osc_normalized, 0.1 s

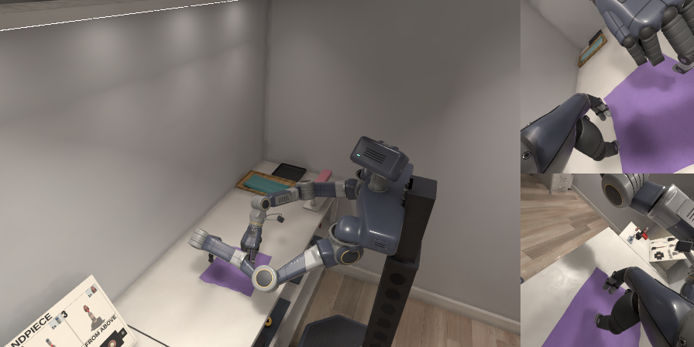R 459 164 90, 0 0 -100, -11 99 0, 46, tips 15 17 124, 24 77 125, 6 77 125, -10 40 66, -21 39 59. L 622 225 74, 8 -4 -100, -13 99 -5, 46, tips 15 -16 124, 23 -78 125, 6 -77 125, -10 -40 66, -21 -39 59. Base. Camera -29 1184 1179, 36 -78 -51, -90 -43 2

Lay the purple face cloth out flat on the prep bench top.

[0.000, 0.000, 0.000, 0.000, 0.000, 0.000, 0.05, 0.000, 0.000, 0.000, 0.000, 0.000, 0.000, 0.000, 0.000, 0.000, 0.000, 0.000, 0.000, 0.000, 0.000, 0.000, -0.004, -0.050, 0.005, 0.020, 0.036, -0.010, 0.04, 0.000, 0.000, 0.000, 0.000, 0.000, 0.000, 0.000, 0.000, 0.000, 0.000, 0.000, 0.000, 0.000, 0.000, 0.000, 0.000, 0.000, 0.000]
